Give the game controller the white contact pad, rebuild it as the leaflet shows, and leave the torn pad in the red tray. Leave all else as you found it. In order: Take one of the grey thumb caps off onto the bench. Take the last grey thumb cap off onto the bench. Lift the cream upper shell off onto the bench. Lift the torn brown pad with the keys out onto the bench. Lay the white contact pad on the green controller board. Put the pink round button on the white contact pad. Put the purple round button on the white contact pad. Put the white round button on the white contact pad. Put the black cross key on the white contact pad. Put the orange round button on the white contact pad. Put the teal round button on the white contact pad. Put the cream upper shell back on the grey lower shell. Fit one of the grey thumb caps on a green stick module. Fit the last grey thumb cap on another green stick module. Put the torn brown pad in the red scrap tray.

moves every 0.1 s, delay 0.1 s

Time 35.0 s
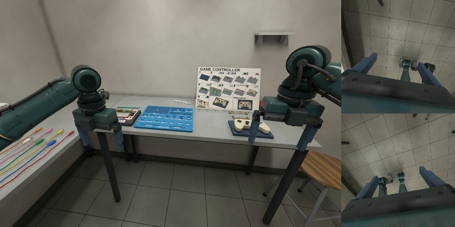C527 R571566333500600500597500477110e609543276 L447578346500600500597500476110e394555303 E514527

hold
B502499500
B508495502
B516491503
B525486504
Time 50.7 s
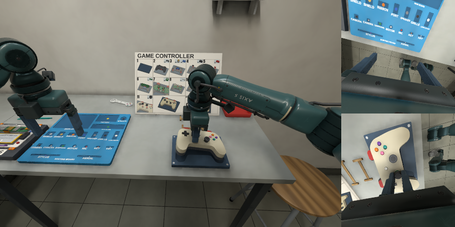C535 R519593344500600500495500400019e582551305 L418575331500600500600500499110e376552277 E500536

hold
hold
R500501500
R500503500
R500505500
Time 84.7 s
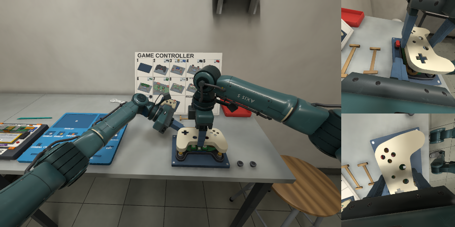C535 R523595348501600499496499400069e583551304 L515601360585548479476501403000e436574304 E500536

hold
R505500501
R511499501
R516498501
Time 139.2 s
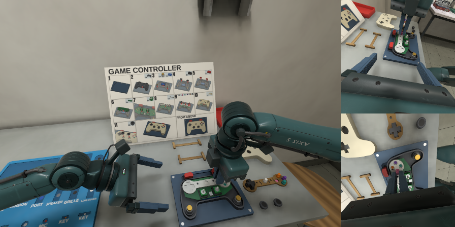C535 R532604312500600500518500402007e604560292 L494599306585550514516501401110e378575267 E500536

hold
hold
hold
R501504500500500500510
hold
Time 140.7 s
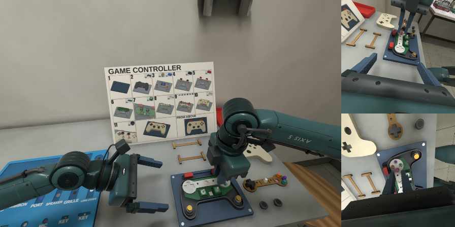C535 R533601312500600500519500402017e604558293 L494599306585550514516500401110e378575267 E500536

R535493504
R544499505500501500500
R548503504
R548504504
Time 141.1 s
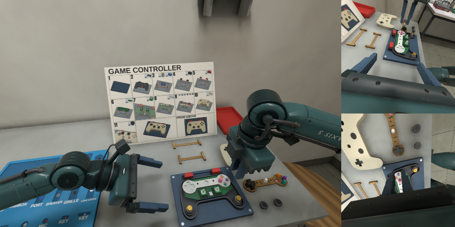C535 R547598314500600500518500402017e615555283 L494599306585550514516500401110e378575267 E500536

R547504504
R546503504
R547502505
R547501506
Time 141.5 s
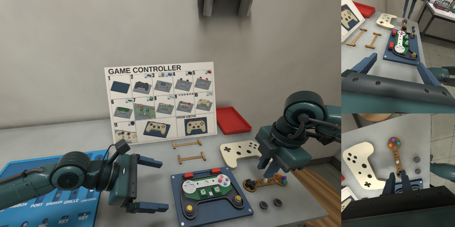C535 R568599316500600500518500402017e625552267 L494599306585550514516500401110e378575267 E500536

R540505505500501499500
R530511503
R518514502
R508514502500500500500
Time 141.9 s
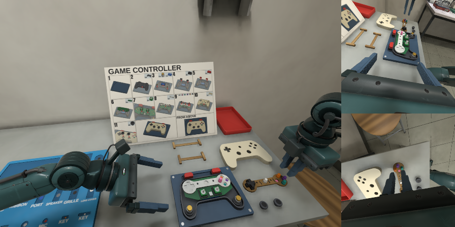C535 R585602318500600500517500401017e629550257 L493599306585550514516500401110e378575267 E500536

R503512501
R500509500
hold
R499501500
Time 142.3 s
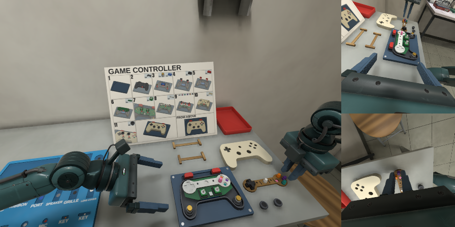C535 R588607318500600500517500401017e630551255 L494599306585550514516500401110e378575267 E500536

hold
R500500500
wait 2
R500501500
R501503500
R501504499
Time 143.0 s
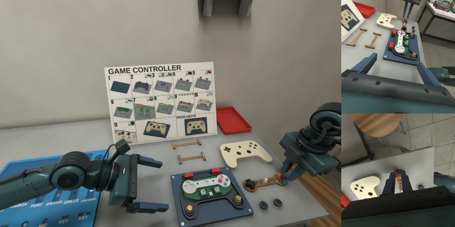C535 R588607318500600500517500401017e630551256 L494599306585550514516500401110e378575267 E500536

R500505499
R499504500
R499503500
hold
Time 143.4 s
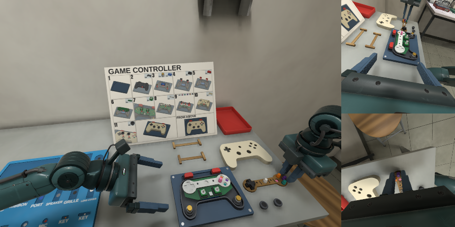C535 R588609318500600500517500401017e630551255 L494599306585550514516500401110e378575267 E500536

hold
hold
R500500500500500500497
hold
R500500500500500500497
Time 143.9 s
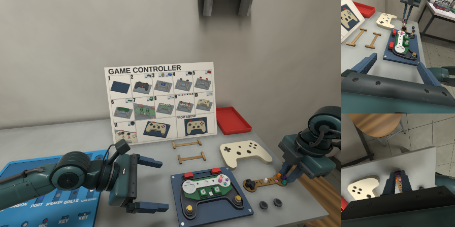C535 R588610318500600500517500401014e630551255 L494599306585550514516500401110e378575267 E500536

R500500500500500500497
R500500500500500500497
R500500500500500500497
hold
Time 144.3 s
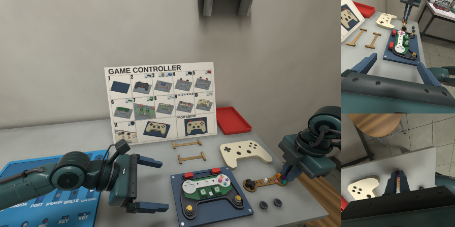C535 R588610318500600500517500401008e630551255 L494599306585550514516500401110e378575267 E500536

R500500500500500500497
hold
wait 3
R500499500
R501496500
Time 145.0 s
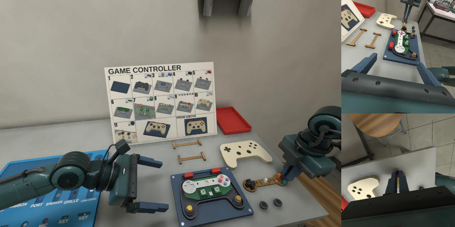C535 R588610318500600500517500401007e630551255 L494599306585550514516500401110e378575267 E500536

R501491500
R500488500
R495484500
R489482499e499495506
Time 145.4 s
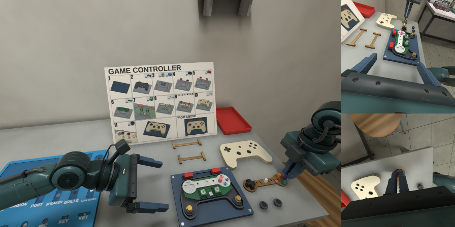C535 R588605318500600500517500401007e630550255 L494599306585550514516500401110e378575267 E500536

R481483498 Le499497501
R473486497
R465492497
R460497497
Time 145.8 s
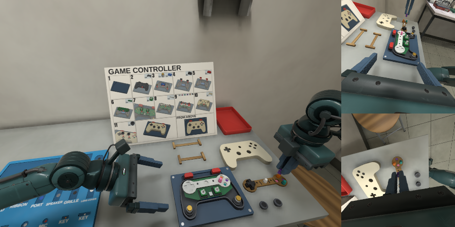C535 R578599317500600500517500401007e628549260 L494599306585550514516501401110e378575267 E500536

R458499498500499500500
R457500498
R457500498
R458499497
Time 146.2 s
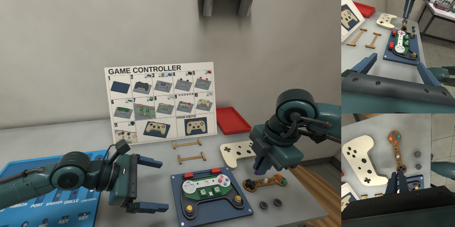C535 R559598316501600500518500402007e622553273 L494599306585550514516500401110e378575267 E500536

R461500496
R467502495
R477505497
R486508499
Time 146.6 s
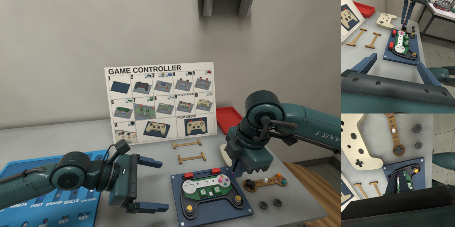C535 R543598314501600500518500402007e612556285 L494599306585550514516500401110e378575267 E500536

R493509500
R498508501
R500506500
R500505500
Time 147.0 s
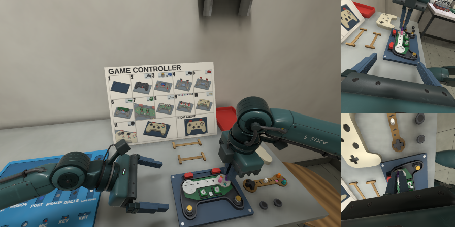C535 R540602314500600500518500402007e610558287 L494599306585550514516500401110e378575267 E500536

hold
hold
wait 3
R501501499
R502501499
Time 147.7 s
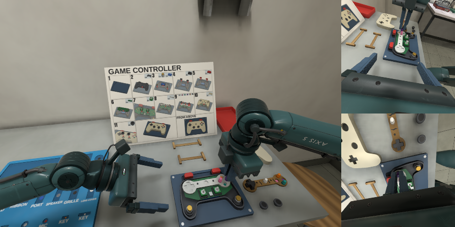C535 R540603314500600500518500402007e610558287 L494599306585550514516500401110e378575267 E500536

hold
R501501499
hold
hold
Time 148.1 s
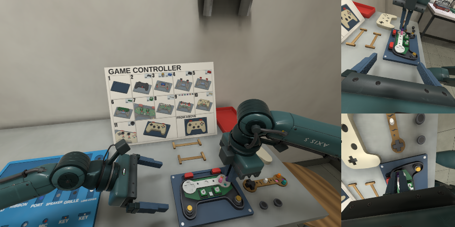C535 R541603314500600500518500402007e611558286 L494599306585550514516500401110e378575267 E500536

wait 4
R500501500
hold
R500502500
hold
R500502501
hold
hold
hold
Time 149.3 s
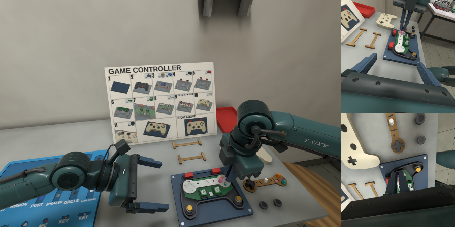C535 R541604314500600500518500402007e611558287 L494599306585550514516500401110e378575267 E500536

hold
hold
R500502500500500500509
hold
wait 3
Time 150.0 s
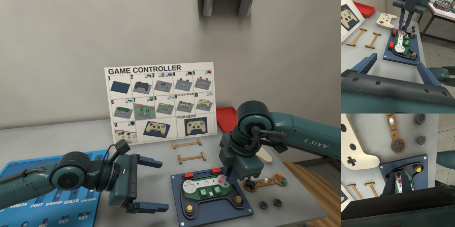C535 R541604314500600500518500402016e611559286 L494599306585550514516500401110e378575267 E500536

hold
R500497500
R501493500
R504490501
R509489502
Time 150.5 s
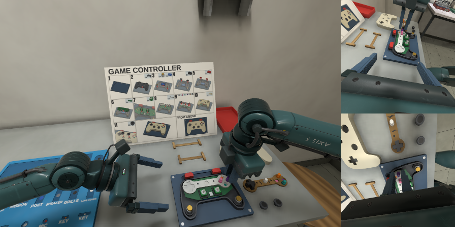C535 R541602314500600500518500402016e611558286 L494599306585550514516500401110e378575267 E500536

R521490503
R533494503
R542499502
R546503502500501500500
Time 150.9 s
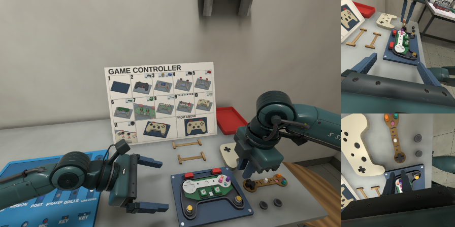C535 R552599315500600500518500402016e616555281 L494599306585550514516500401110e378575267 E500536

R543508502
R536512502
R523514502
R511515501
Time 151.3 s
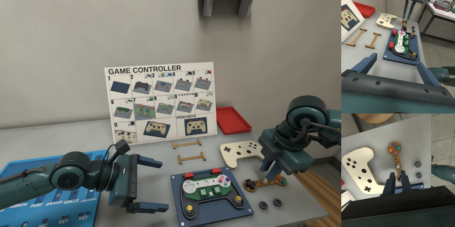C535 R570603316500600500517500401016e626553265 L494599306585550514516500401110e378575267 E500536

R503512501
R501509501
hold
R500501500
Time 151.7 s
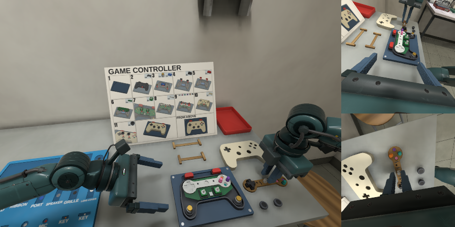C535 R571607316500600500517500401016e626554264 L494599306585550514516500401110e378575267 E500536

hold
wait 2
R500502499
R501504499
R501505499
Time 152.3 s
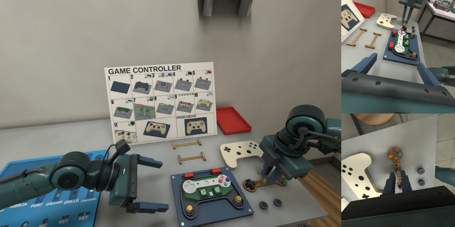C535 R571608316500600500517500401016e626554264 L494599306585550514516500401110e378575267 E500536

R501505499
R500504499
R500503499
hold
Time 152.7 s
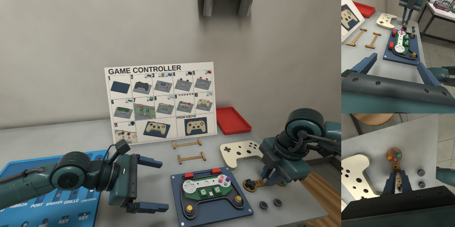C535 R572610316500600500517500401016e626554263 L494599306585550514516500401110e378575267 E500536

hold
hold
R500500500500500500497
hold
R500500500500500500497
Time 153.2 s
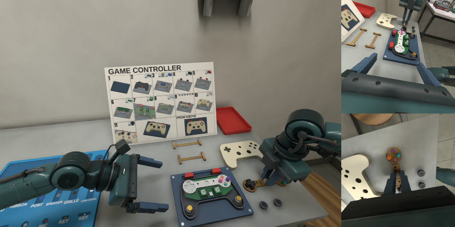C535 R572610315500600500517500401013e626554263 L494599306585550514516500401110e378575267 E500536

hold
R500500500500500500497
hold
hold
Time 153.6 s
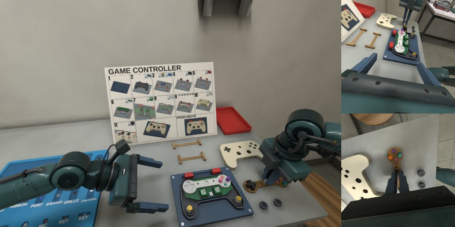C535 R572610315500600500517500401008e626554263 L494599306585550514516500401110e378575267 E500536

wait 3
R500498500
R500495501
R500491501
R499488500
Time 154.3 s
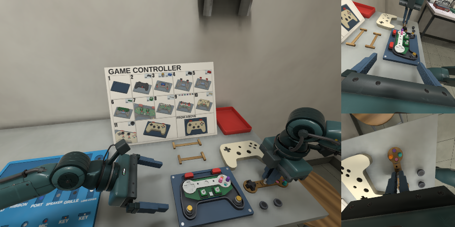C535 R572609316500600500517500401008e626554263 L494599306585550514516500401110e378575267 E500536

R496483500e499493505
R491480501
R482481501
R474485499
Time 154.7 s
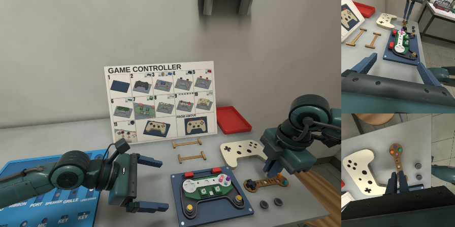C535 R569600316500600500517500401008e626551266 L494598306585550514516500401110e378574267 E500536

R464491498
R458496497
R457498496
R458498496500499500500
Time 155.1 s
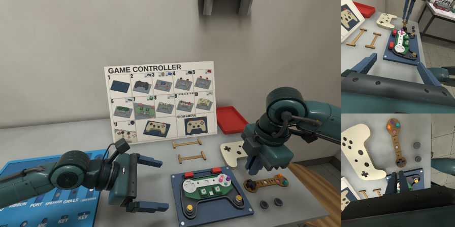C535 R552597315500600500517500401008e619553277 L494598306585550514516500401110e378574267 E500536

R457498496
R458499497
R462501497
R467503498
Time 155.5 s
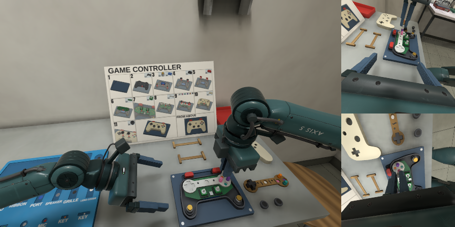C535 R532596313501600500518500402008e603555294 L494598306585550514516500401110e378574267 E500536

R477506498
R486508498
R494509499
R499509500
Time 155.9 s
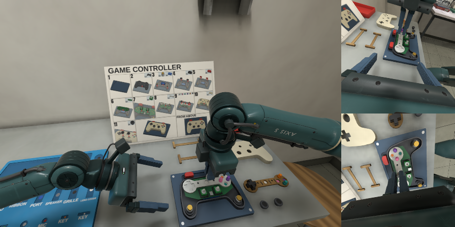C535 R525599312501600500518500402008e598557298 L494598306585550514516500401110e378574267 E500536

R501508500
R501506499
R500504500
hold
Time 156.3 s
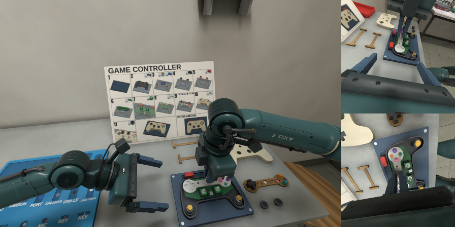C535 R525602312500600500518500402008e598559297 L494598306585550514516500401110e378574267 E500536

R500500500
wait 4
R501500499
R500500498
hold
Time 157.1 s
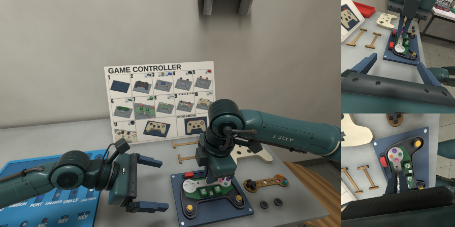C535 R525602312500600500518500402008e598559297 L494598306585550514516500401110e378574267 E500536

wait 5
R500501500
hold
R499502500
R499503500
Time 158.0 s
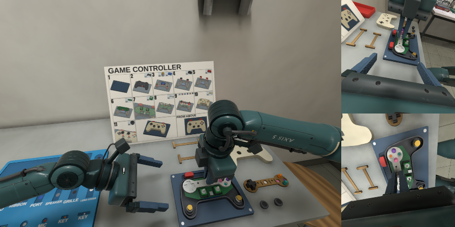C535 R525602312500600500518500402008e598559297 L494598306585550514516500401110e378574267 E500536

R500503499
R500503499
R500502500
hold
